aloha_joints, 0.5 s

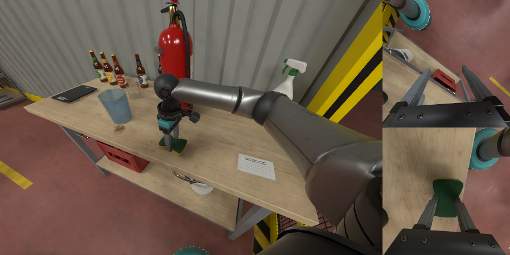R joints 73 34 -73 102 77 -97 20, 414 -88 53, 3 3 -100, -69 72 0, 40. L joints 112 60 -91 81 -82 110 -158, 419 350 240, 0 0 -100, 0 100 0, 80. Torso joints 268. Camera 88 -32 425, 69 -28 -67, -38 -93 0
[1.954, 1.056, -1.583, 1.419, -1.427, 1.916, -2.754, 1.00, 1.273, 0.601, -1.277, 1.777, 1.337, -1.700, 0.352, 0.50, 0.268]

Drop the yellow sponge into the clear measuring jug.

[1.954, 1.055, -1.583, 1.418, -1.427, 1.916, -2.754, 1.00, 1.331, 0.582, -1.207, 1.763, 1.356, -1.696, 0.383, 0.48, 0.268]
